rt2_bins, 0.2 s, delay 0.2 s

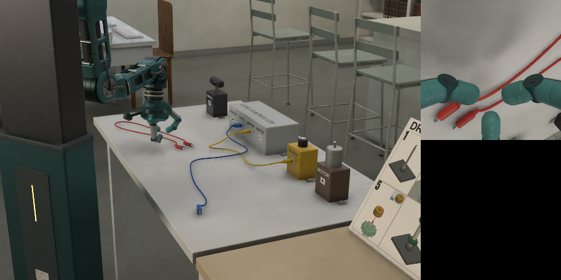R 403 4 893, 47 12 -87, 85 22 48, 25, tips 0 -21 136, 18 10 136, -18 10 136. Base. Camera -1144 -1069 1538, 82 47 -34, 50 -87 0

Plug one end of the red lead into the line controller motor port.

0 140 120 127 127 133 127 212 128 128 128 128 128 128 128 128 128 128 128 128
